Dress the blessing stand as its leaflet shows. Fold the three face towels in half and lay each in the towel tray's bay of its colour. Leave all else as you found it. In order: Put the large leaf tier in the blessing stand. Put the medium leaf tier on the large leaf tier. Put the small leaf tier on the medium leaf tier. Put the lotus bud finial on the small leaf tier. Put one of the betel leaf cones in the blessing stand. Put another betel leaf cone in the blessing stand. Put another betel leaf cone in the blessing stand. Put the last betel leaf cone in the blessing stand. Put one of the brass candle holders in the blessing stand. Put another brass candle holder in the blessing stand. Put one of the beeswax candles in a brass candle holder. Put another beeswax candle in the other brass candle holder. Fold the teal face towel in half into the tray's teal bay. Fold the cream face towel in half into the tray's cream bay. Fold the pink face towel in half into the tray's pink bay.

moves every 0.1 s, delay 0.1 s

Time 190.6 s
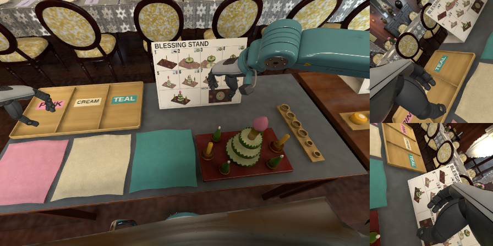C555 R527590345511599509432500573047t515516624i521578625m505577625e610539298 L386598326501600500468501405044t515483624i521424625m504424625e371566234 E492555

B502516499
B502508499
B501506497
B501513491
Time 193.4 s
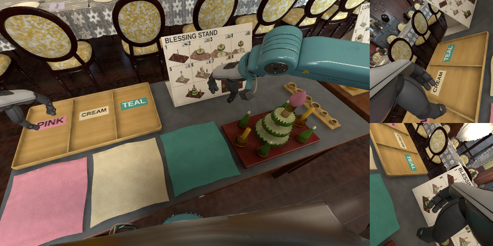C555 R528592342511599509432500573047t515516624i521578625m505577625e608544296 L386600323500600500468500405044t515483624i521424625m504424625e368565231 E492555

R499521500499500500500e500528504 L500520500e497517501
R500521500e500529504 L500521500e497517500
R500521500500500500500e501529503 L500521500e497516500
R500520500e501528503 L500520499e496514500
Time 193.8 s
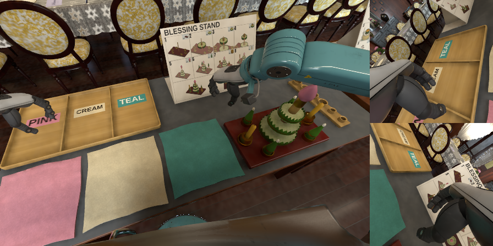C555 R528592339511599509432501573047t515516624i521578625m505577625e609547294 L386600320500600500468500405044t515483624i521424625m504424625e368563228 E492555

R500514500e500527504 L500514499e495512500
R500507499e500520503 L500507500e496507500
Re500509501 L500501500
R500499500501500500500
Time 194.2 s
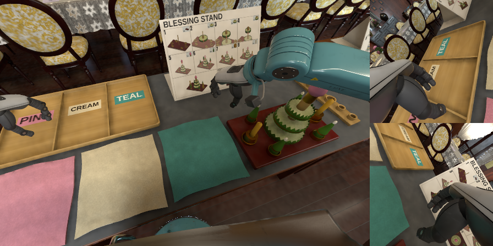C555 R529589336511599509432501573047t515516624i521578625m505577625e610550292 L387597317500600500468500405044t515483624i521424625m504424625e366560225 E492555

hold
hold
R500501500
hold
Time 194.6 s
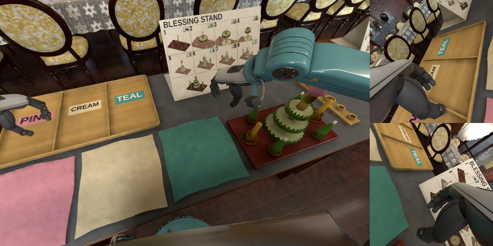C555 R529590336511599510432500573047t515516624i521578625m505577625e609551292 L387597317500600500468501405044t515483624i521424625m504424625e366561225 E492555

R498501498499500501500
R494501494496500504500
R489501489493500507500
R484501483490500510500e500500500
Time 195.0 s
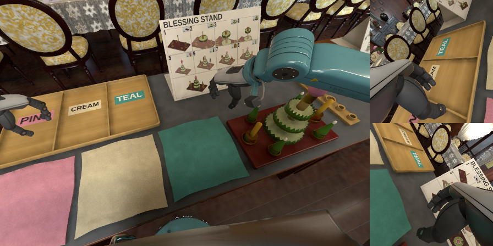C555 R527590334507600506432500573047t515516624i521578625m505577625e609551292 L387597317500600500468500405044t515483624i521424625m504424625e366561225 E492555

R478500477486500513500
R475497472482501516500e500500500
R471493468479502519500e500501500
R469488464475503521500e500501500
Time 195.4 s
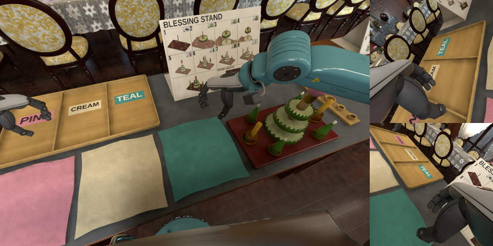C555 R516589323487598484432503574047t515516624i521578625m505577625e609552293 L387597317500600500468500405044t515483624i521424625m504424625e366561225 E492555

R467482461470505523500e500502500
R467474461466506524500e501503499
R469466462462508524500e500503499
R471458466458509524500e501503499
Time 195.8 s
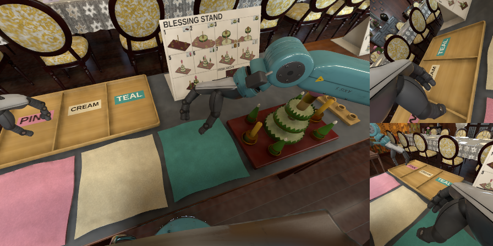C555 R501579305455572448436514575047t515516624i521578625m505577625e609552293 L387597317500600500468500405044t515483624i521424625m504424625e366560225 E492555

R474452473454511524500e500503499
R479448483450512523500e500503499
R484446494447512521500e500504499
R488448506445513519500e498504500
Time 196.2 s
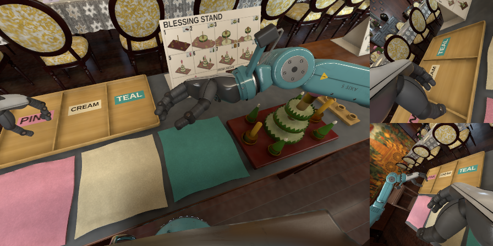C555 R490556295430507429438543566047t515516624i521578625m505577625e609553293 L387597317500600500468500405044t515483624i521424625m504424625e366560225 E492555

R492453518443514517500e499504499
R496462528442514515500e500505499
R500472535442513514500e499505499
R502485539442513512500
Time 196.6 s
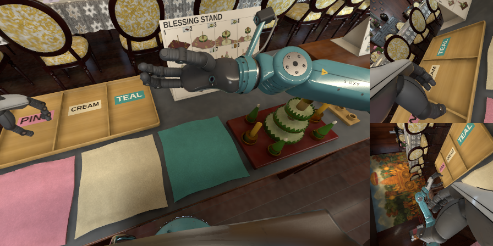C555 R487534305425443467434569530047t515516624i521578625m505577625e608554293 L387597317500600500468501405044t515483624i521424625m504424625e366561225 E492555

R504498541442513509500
R505510539444512507500
R506520535447512505500
R506527529450511504500e499503500
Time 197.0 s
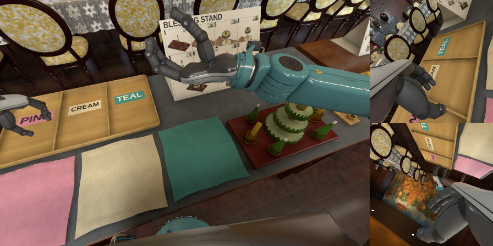C555 R489535324433434536427566483047t515516624i521578625m505577625e608556292 L387597317500600500468500405044t515483624i521424625m504424625e366561225 E492555

R506532522453510503500e499505500
R506536515456509501500e499504500
R506536509461509500500
R506534504465508499500
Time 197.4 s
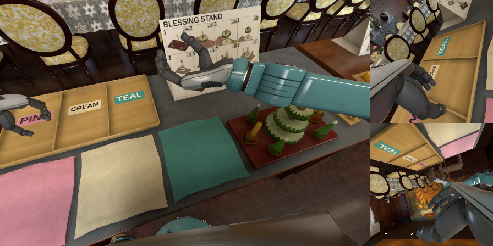C555 R492550334444472578420542457047t515516624i521578625m505577625e608557292 L387597317500600500468500405044t515483624i521424625m504424625e366560225 E492555

R506530500470507498500
R505526498475505498500
R504521497480504499500
R503516497486503499500
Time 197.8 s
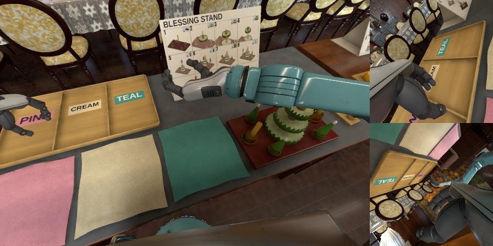C555 R495564335451508587416525451047t515516624i521578625m505577625e608557292 L387597317500600500468500405044t515483624i521424625m504424625e366560225 E492555

R502510497491502499500
R501504498496501499500e499503500
R500501500
hold
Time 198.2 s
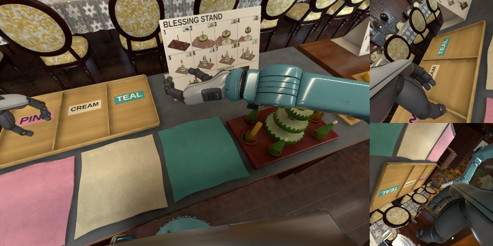C555 R496568334454518587415520451047t515516624i521578625m505577625e608557292 L387597317500600500468500405044t515483624i521424625m504424625e366560225 E492555

R500500500500500500500
hold
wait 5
R500503499498501500500 L508500501500502500500
R501506497495503500500 L517500502500504500500
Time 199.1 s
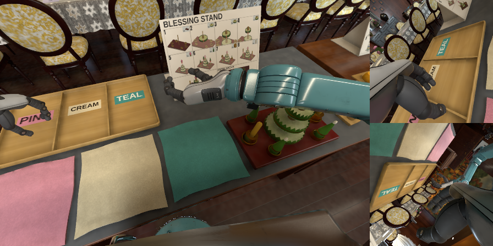C555 R496568334454519587415520451047t515516624i521578625m505577625e608557292 L387597317500600500468500405044t515483624i521424625m504424625e366560225 E492555

R502511495491505500500 L527500503500506500500
R502514494488506499500 L535500504500508500500
R503516494487507499500 L541500505500510500500
R503518493486507500500 L544500505500511500500
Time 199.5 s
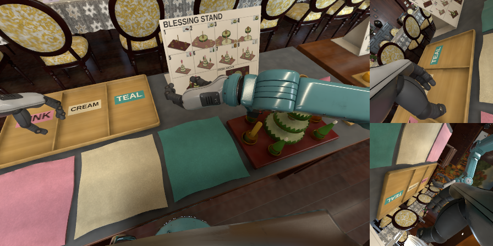C555 R497573331461531586412514455047t515516624i521578625m505577625e607560292 L400597318500600500458500409044t515483624i521424625m504424625e368564229 E492555

R503518492486507500500 L546500505500511500500
R503518492486507499500 L546500506500511500500
R504518492486507499500 L545500506500511500500
R504518492485507499500 L545500505500510500500
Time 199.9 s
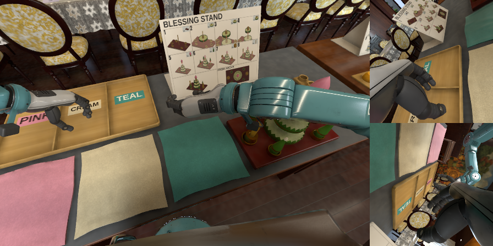C555 R498581328470549582408506462047t515516624i521578625m505577625e605563292 L419597321500600500444500417044t515483624i521424625m504424625e373571240 E492555

R504517491485507499500 L546500505500510499500
R505517490485507499500 L545500505500511499500
R506519487485504498500 L545500506500511500500
R507520485485501496500 L545500506500511500500
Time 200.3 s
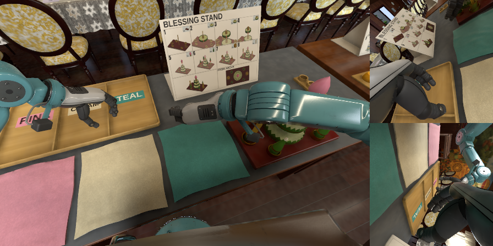C555 R501590323478566572404500471047t515516624i521578625m505577625e604566291 L438597323500600500432500427044t515483624i521424625m504424625e381577252 E492555

R508520484485500495500 L545501505500511500500
R509519483484500495500 L545502505500512500500
R509518481484500495500 L545504505500512500500
R510517481484500495500 L545505505500511499500
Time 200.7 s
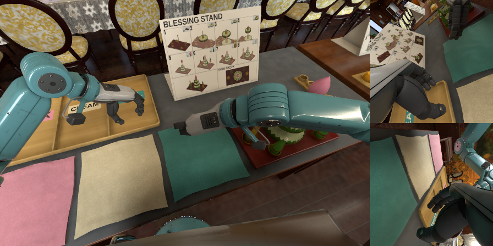C555 R505599316484582555404500471047t515516624i521578625m505577625e605565291 L457597325499600500420499439044t515483624i521424625m504424625e392580264 E492555

R510516480484500495500 L544506505500509499500
R510514479485500496500 L544508505501508500500
R510513478485500496500 L544510505501508500500
R511512477484500495500 L544512505500508499500
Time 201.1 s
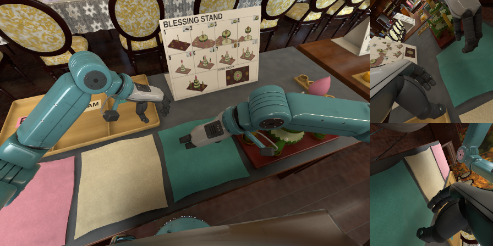C555 R509606306489593535404500471047t515516624i521578625m505577625e607565289 L476601327499600500413499451044t515483624i521424625m504424625e404582274 E492555

R511512476484500495500 L543513505500508499500
R510511476484500495500 L543514504500508500500
R509510479484500495500 L541516504501509500500
R508510482485500496500 L538519504501508500500
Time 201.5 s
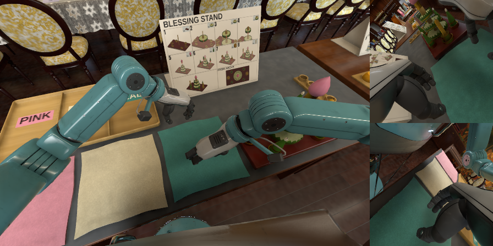C555 R514611295496599513404500471047t515516624i521578625m505577625e608565288 L495606329499600499408499462044t515483624i521424625m504424625e418583280 E492555

R508515483490500497500 L527525503500505500500
R507519485495500498500 L516529502
R505518489 L506525501
R503514494 L501518500501500499500
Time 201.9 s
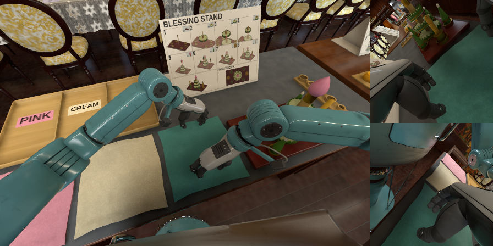C555 R517617288500600500404500471047t515516624i521578625m505577625e609567286 L505617331499600499405499468044t515483624i521424625m504424625e428584281 E492555

R501508498
R500503500 L499503500
hold
hold
hold
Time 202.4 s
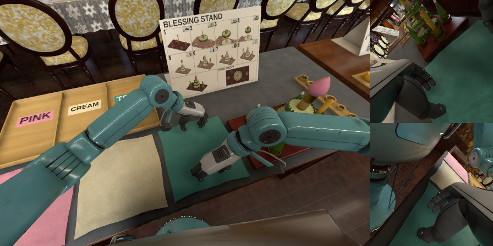C555 R517620287500600500404500471047t515516624i521578625m505577625e610568284 L505620331500600500405500468044t515483624i521424625m504424625e428586279 E492555

R500501500 L500501500
R500503500 L500503500
R500504500 L500504500
R500504500 L500504500
R500504500 L501504500
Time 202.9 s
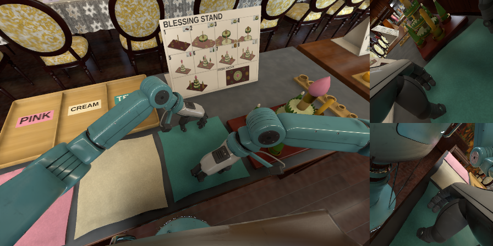C555 R517622287500600500404500472047t515516624i521578625m505577625e610569284 L505622331500600500405500468044t515483624i521424625m504424625e428586279 E492555

R500503500 L501504500
R500503500 L500503500
R500503500 L500502500
L500502500
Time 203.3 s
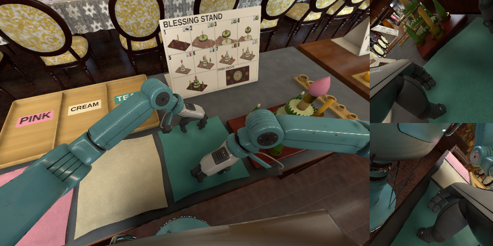C555 R517623287500600500404500471047t515516624i521578625m505577625e610569284 L505623331500600500405500468044t515483624i521424625m504424625e429587279 E492555

R500502500 L500502500
L500503500t500499500
R500502500
R500503500t501501500m499501501 L499503500i500499500m500499501
hold
R500500500 L500500500
hold
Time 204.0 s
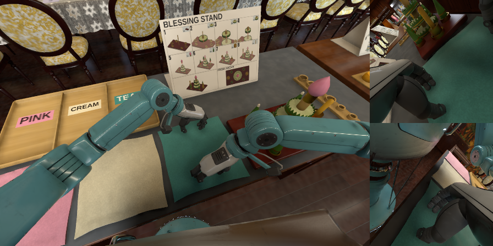C555 R517623287500600501404500471047t515515624i521577625m504577625e609569284 L505623331500600500405500468044t515483624i521424625m504424625e429587279 E492555

Rt501502500m500502500 Lt499499500
Ri500501500
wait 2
Ri501501500
R501501500m500502501 L500502500
R501502500
R500503500i500501500 L500503500t500498500
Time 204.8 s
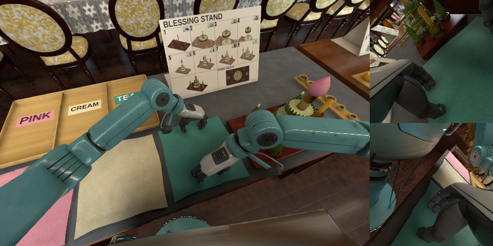C555 R518623287500600501404500471046t515516624i521578625m504578625e610569284 L505623331500600500405500468044t515483624i521424625m504424625e429587279 E492555

hold
L500503500
hold
L500504500
hold
Li499499501m500498500
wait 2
Rt500504500i500497500m500497500 Lt500495500i500504500m500503500
Rt500505500i500495500m500495500 Lt500494500i500507500m500504501
Rm500495500 Lm500504500
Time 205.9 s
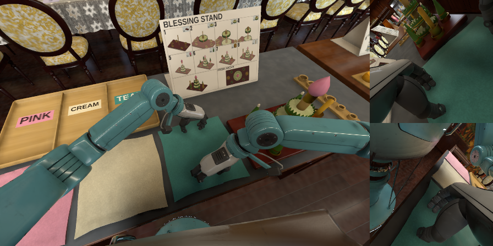C555 R517623287500600501404500471045t515517624i521577625m504577625e610569284 L505623331500600501405501468043t515483625i521425626m504425625e429587279 E492555

R501503500t500505500i500495500m500495500 L499503500t500499500i500508499m500505500
Rt500505500i500495500m500494500 Li500504499m500506500
Ri500495500 L498504500
Rt500506500i500494500m500499500 Lm500506500
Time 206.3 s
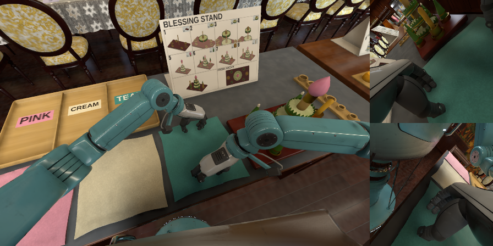C555 R517623287500600501404500471040t515519625i521573626m504574626e610569284 L505623331501600501405501468037t515481625i521429626m504429626e429587279 E492555

Rt500506500i500494500m500500499 Lm500507500
Rt500506499i500494499 L498505500t500498500m500502499
Rt500502499i500493499 Lt501493499i500504499m500503498
Rt500505499i500496499m500498500 L498505500t501489498i500507499m500504498
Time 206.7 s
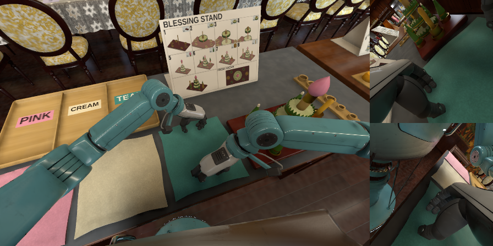C555 R517623287500600501404500471036t515521625i521569626m504574625e610569284 L505623331501600501405501468036t515482625i521430625m504431626e429587279 E492555

Rt501509499i500495499m500497500 Lt501488498
R501503501t501512498i500493498m500496499 Li500506499
Li500506499m500503500
Rt501508498 Lt500494499m500503500
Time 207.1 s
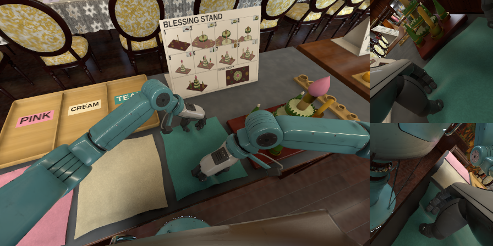C555 R517624287500600501404500471027t515526624i521565625m504571625e609569284 L505624331501600501405501468024t516473623i521433625m504434625e429587279 E492555

Rm500498500 Li500506499m500503500
Rt500505499i500497500 Lt500495499m500504499
Li500506499
Ri500496500m500498500
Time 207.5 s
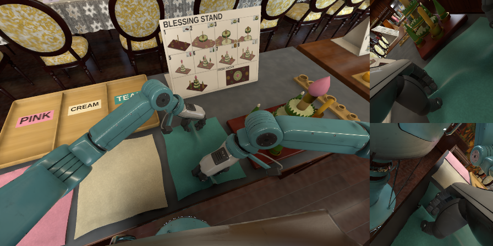C555 R517624287500600501404500471020t515531623i521563624m504570624e609570284 L505624331501600501405501468018t516469623i521436625m504436625e429587279 E492555

Rt500503500i500496499m500498500 Lt500497500m500503500
Ri500496499m500497500 Lt500497500i500505499
Rt501508498i500493498m500496499 Lt500492498i500508498m500504499
Rt502517494i499487496m500493498 Lt501483494i499514495m500507497
Rt502521492i499484495m500491498 L498504500t502479492i499517494m501509497
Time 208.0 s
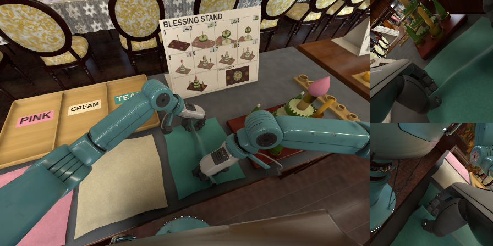C555 R517624287500600500404500471012t516536622i521559624m504566624e609570284 L505624331501600501405501468009t516464622i521440624m504440624e429587279 E492555

R501502500t502517493i499487495 Lt502483493
R501503500t502516493i500486495m500495499 Li500514495m500506499
Rt502517493i500485494m500496499 L498504500t502483493i500515494m500506498
Rt502517493m500496499 Lt502482493i499516494m500507498
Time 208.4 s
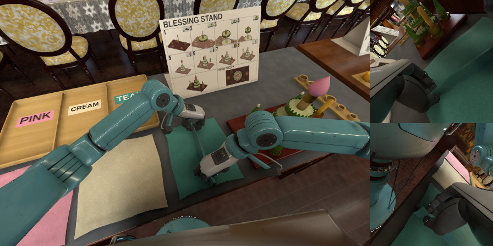C555 R517624287500600501404500471002t516541621i521557624m504559623e609570284 L505624331501600501405501468001t516460621i521443624m504444623e429587279 E492555

Rt502518492i498484494m500496499 Lm500507497
Rt501519492m500496499 Lt501481492i498516494m500508497
Rm500496499 Li499517493
R501503501i500483493m501495498 L498504501t502480491
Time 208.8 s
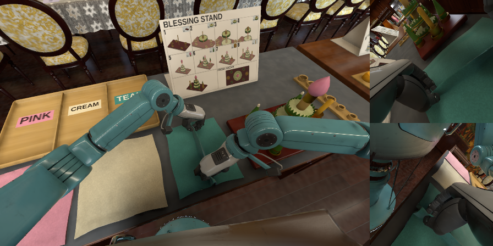C555 R517624287500600501404500471001t515541622i520556624m504558623e609570284 L505624331501600500405501468000t516460622i520444624m504446624e429587279 E492555

Rt503520491i500482493 Li500518493m501508497
hold
Rt502521491 Lt503479491
Rm500495498
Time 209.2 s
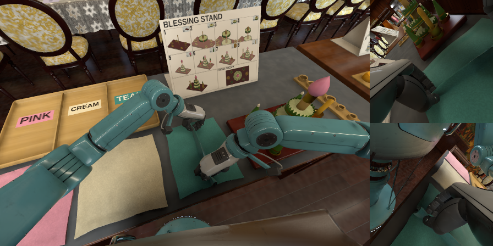C555 R517624287500600500404500471001t516541622i520556625m505558623e609570284 L505624331501600500405501468000t514460622i517445625m504447624e429587279 E492555

Lt504478491i502518493m501508497
R501500501i500482492m500494498 L497502502
R501497501t503522490 L497498502t504477490i503518492
R501491500i498481492 L497492502i503519492m501508496
R500484500i494483493m500493498 L498485502t504476490
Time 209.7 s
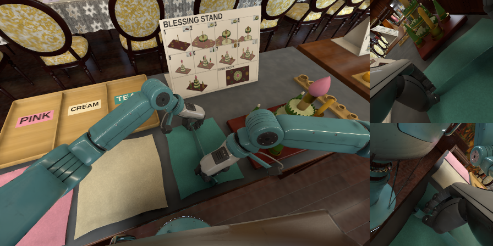C555 R518622287500600500404500472000t517541622i527554625m504558624e610569284 L505623330500600500405500468000t515461623i518445625m504448625e429587279 E492555

R500479500499499500500 L498479501
R500478500t503523490m500493497 L498477501m499509495
R499477501i495484493m501493497 L498477502500500501500t501475489i493516493
R498477501i496483492m501492497 L497477501
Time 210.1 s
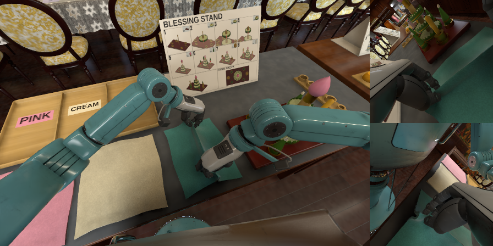C555 R518614287500600500404500471000t513542622i523553625m504557624e610566285 L504614331500600500405500468000t518461623i527448625m504449624e428584281 E492555

R497477501i498482492 L496477501
R496477501t507523489i500481491m501491496 L495477502i495518491m502508496
R495478501t506524489 L495478502t503475488i496519491
R495478501t506524489 L494478502
